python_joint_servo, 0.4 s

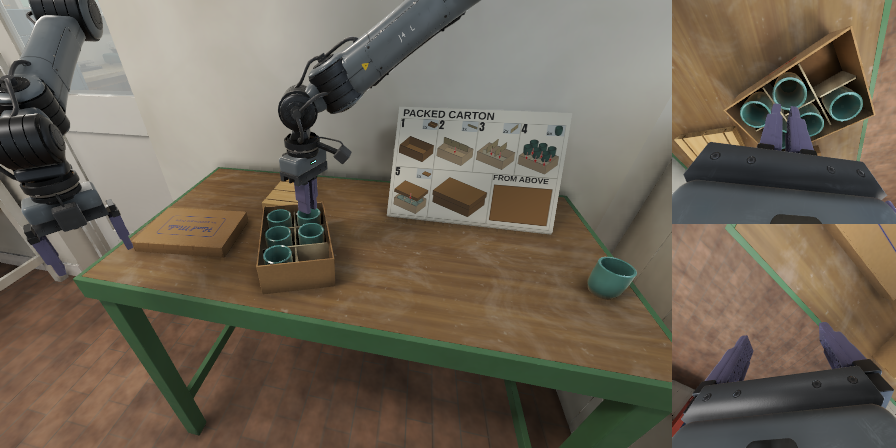R joints -26 13 -16 98 -12 -69 -16, 227 -199 133, 0 0 -100, -73 69 0, 94. L joints -5 45 -84 105 2 -61 -36, 38 162 132, 0 0 -100, 87 -50 0, 12. Torso joints 785. Base. Camera 617 285 484, -82 -9 -57, -9 100 -2
right.servo_j([-0.452, 0.224, -0.274, 1.714, -0.208, -1.213, -0.275])
right.gripper.move(0.094)
left.servo_j([-0.089, 0.777, -1.472, 1.840, 0.032, -1.057, -0.623])
left.gripper.move(0.012)
torso.move(0.785)
base.move(0.000, 0.000, 0.000)

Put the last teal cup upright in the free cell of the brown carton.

right.servo_j([-0.451, 0.225, -0.278, 1.713, -0.204, -1.213, -0.274])
left.servo_j([-0.090, 0.778, -1.470, 1.841, 0.029, -1.057, -0.622])
base.move(0.000, 0.005, -0.120)
